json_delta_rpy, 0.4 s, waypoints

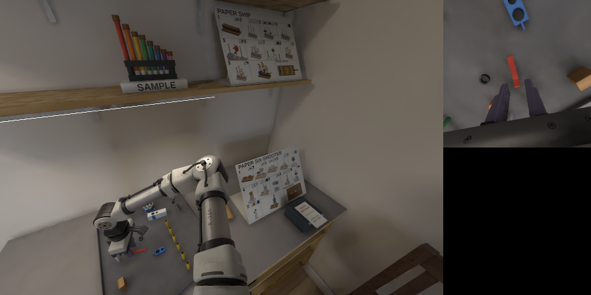R 554 363 37, 0 0 -100, -97 -25 0, 26. Base. Head 0 31. Camera 260 0 698, 85 0 -52, 0 -100 0

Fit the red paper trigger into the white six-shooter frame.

{"arm": {"position": {"x": 0.0, "y": 2.0, "z": -20.0}, "rotation": {"roll": 0.2, "pitch": 0.0, "yaw": 0.7}}, "base": {"forward": -0.7, "left": 0.3, "turn_left": 0.0}, "head": {"pan": 0.1, "tilt": -0.1}}
